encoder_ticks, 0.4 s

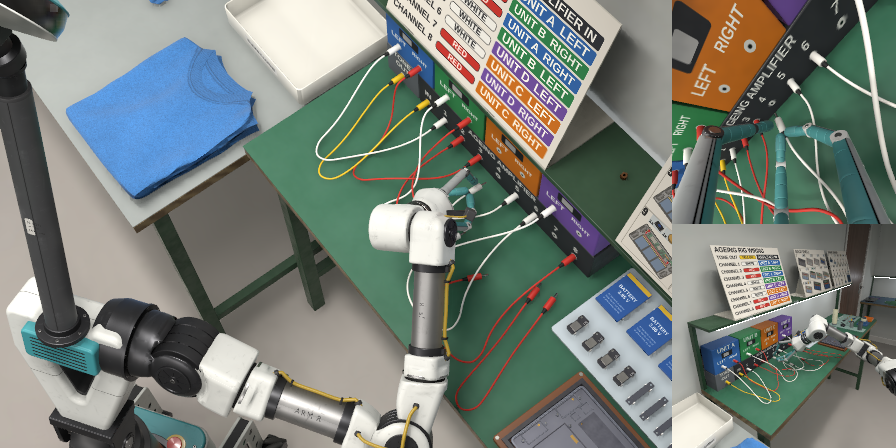R joints -4 76 54 113 -115 80 28, 615 -554 42, 70 -24 -68, -64 22 -74, 13, tips 0 -24 200, 6 4 197, -6 -2 196. Torso joints 120. Base. Camera -341 -786 1829, 41 22 -89, 33 -94 -9
1998,2909,2661,3338,735,2959,2364,13,0,-24,200,6,4,197,-6,-2,196,120,0,0,2048

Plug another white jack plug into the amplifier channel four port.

1995,2914,2635,3310,734,2914,2348,16,0,-24,200,-9,-1,191,9,-2,191,120,0,0,2048
